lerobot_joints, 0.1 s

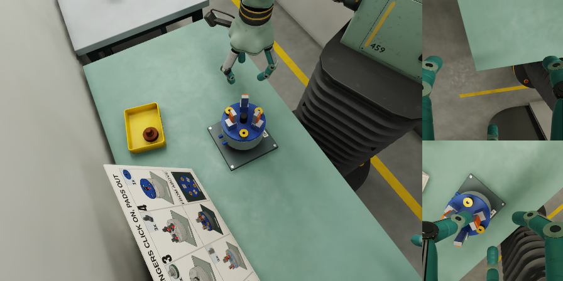R joints 130 49 -107 120 -101 111 40, 396 -239 222, 4 -4 -100, -99 16 -5, 63, tips 0 -41 147, 34 19 147, -34 20 147. L joints 121 50 -105 95 -111 120 -86, 487 305 217, 0 0 -100, 0 -100 0, 142, tips 0 82 147, 71 -41 147, -71 -41 147. Torso joints 281. Base. Camera 731 3 689, -28 -34 -90, -68 73 -6
{"right_j1.pos": 129.7, "right_j2.pos": 49.4, "right_j3.pos": -106.9, "right_j4.pos": 119.6, "right_j5.pos": -100.8, "right_j6.pos": 111.3, "right_j7.pos": 39.7, "right_grip.pos": 45, "right_thumb_x.pos": 0.0, "right_thumb_y.pos": -40.7, "right_thumb_z.pos": 147.0, "right_index_x.pos": 34.2, "right_index_y.pos": 19.4, "right_index_z.pos": 147.1, "right_middle_x.pos": -33.9, "right_middle_y.pos": 19.6, "right_middle_z.pos": 146.8, "left_j1.pos": 120.7, "left_j2.pos": 49.6, "left_j3.pos": -104.8, "left_j4.pos": 95.5, "left_j5.pos": -110.7, "left_j6.pos": 119.9, "left_j7.pos": -86.2, "left_grip.pos": 100, "left_thumb_x.pos": 0.0, "left_thumb_y.pos": 82.0, "left_thumb_z.pos": 146.6, "left_index_x.pos": 71.1, "left_index_y.pos": -41.0, "left_index_z.pos": 146.5, "left_middle_x.pos": -71.1, "left_middle_y.pos": -41.0, "left_middle_z.pos": 146.5, "t1.pos": 280.6, "forward.pos": 0.0, "left.pos": 0.0, "turn_left.pos": 0.0}

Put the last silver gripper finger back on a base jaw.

{"right_j1.pos": 134.7, "right_j2.pos": 59.3, "right_j3.pos": -107.1, "right_j4.pos": 122.9, "right_j5.pos": -100.9, "right_j6.pos": 119.1, "right_j7.pos": 58.0, "right_grip.pos": 49, "right_thumb_x.pos": 0.0, "right_thumb_y.pos": -43.4, "right_thumb_z.pos": 146.9, "right_index_x.pos": 37.6, "right_index_y.pos": 21.1, "right_index_z.pos": 146.9, "right_middle_x.pos": -37.3, "right_middle_y.pos": 21.8, "right_middle_z.pos": 146.6, "left_j1.pos": 120.7, "left_j2.pos": 49.6, "left_j3.pos": -104.8, "left_j4.pos": 95.4, "left_j5.pos": -110.7, "left_j6.pos": 119.9, "left_j7.pos": -86.3, "left_grip.pos": 100, "left_thumb_x.pos": 0.0, "left_thumb_y.pos": 82.0, "left_thumb_z.pos": 146.6, "left_index_x.pos": 71.1, "left_index_y.pos": -41.0, "left_index_z.pos": 146.5, "left_middle_x.pos": -71.1, "left_middle_y.pos": -41.0, "left_middle_z.pos": 146.5, "t1.pos": 280.6, "forward.pos": 0.1, "left.pos": 0.0, "turn_left.pos": 0.0}
